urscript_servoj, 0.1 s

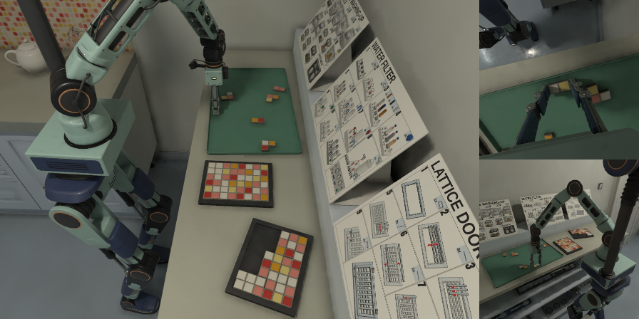R joints -27 43 26 106 -30 38 67, 356 354 32, 0 0 -100, -8 100 0, 49. Torso joints 404. Base. Camera 515 -697 835, -4 69 -73, 100 7 1
servoj([-0.4736, 0.7509, 0.4561, 1.8526, -0.5189, 0.6581, 1.1626])
rq_move(165)
set_torso([0.404])
set_base([0.000, 0.000, 0.0000])

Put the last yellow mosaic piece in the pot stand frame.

servoj([-0.4688, 0.7401, 0.4626, 1.8529, -0.5118, 0.6687, 1.1571])
rq_move(175)
